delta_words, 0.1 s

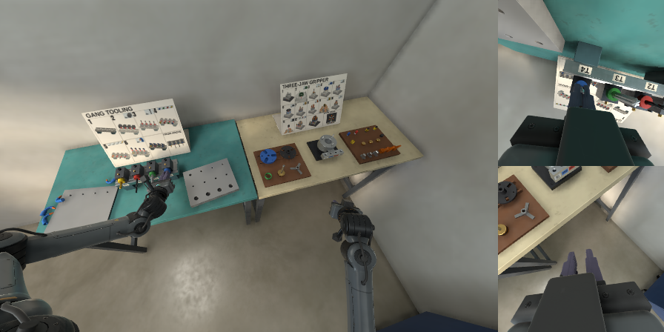R 380 692 215, 26 79 56, 95 -11 -29, 20. L -402 718 372, -18 42 89, -97 7 -23, 5. Base. Head 15 60. Camera 1675, 0 86 51, 100 0 0

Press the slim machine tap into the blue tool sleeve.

R up 1 away 2 tipaway 0 L right 3 up 6 away 8 tipaway 1 cw 1 close 5 B500500500
